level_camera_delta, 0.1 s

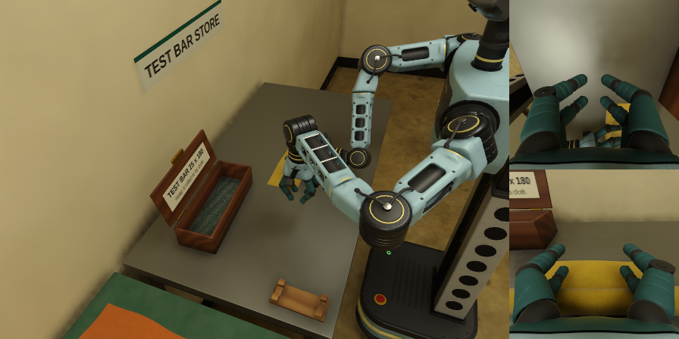R 86 800 987, -91 17 39, 39 0 92, 79, tips 19 -48 131, 19 48 131, -19 48 131, -19 -48 131. L 78 746 741, 0 100 -1, -92 0 40, 18, tips 19 17 131, 19 -17 131, -19 -17 131, -19 17 131. Base. Camera 849, -4 66 75, 100 7 0

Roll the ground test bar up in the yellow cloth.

R501504499500500500501t500500500i500500500m500501500r500500500 L500500500500500500501t500501500i500500500m500500500r500501500 B500500500
